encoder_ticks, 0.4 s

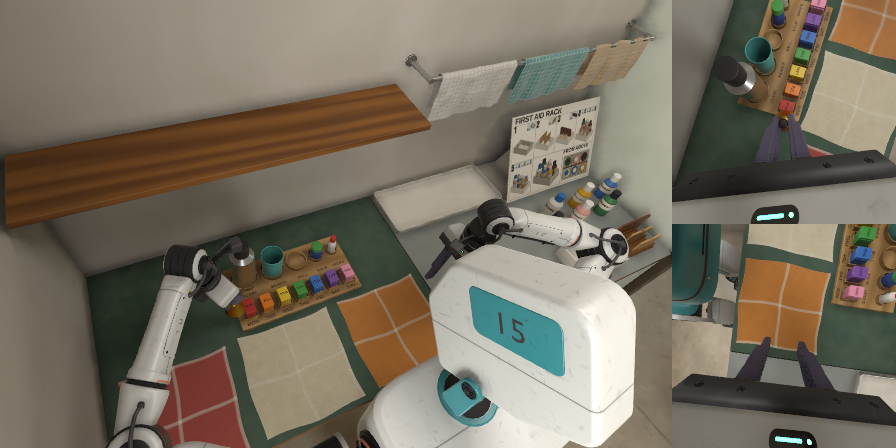R joints 112 66 -85 128 -62 93 -22, 325 -207 911, 1 21 -98, 100 -4 0, 50. L joints 105 58 -89 92 -72 87 -31, 508 266 903, 13 -29 -95, -92 -39 0, 15. Torso joints 204. Base. Camera 39 354 1792, 50 -37 -79, -47 -88 12
3324,2797,1079,3502,1338,3101,1795,50,3245,2707,1031,3095,1233,3040,1694,15,204,0,0,2048

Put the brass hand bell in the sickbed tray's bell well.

3323,2798,1078,3503,1337,3100,1795,50,3274,2599,997,3167,1183,2961,2022,7,205,0,0,2048
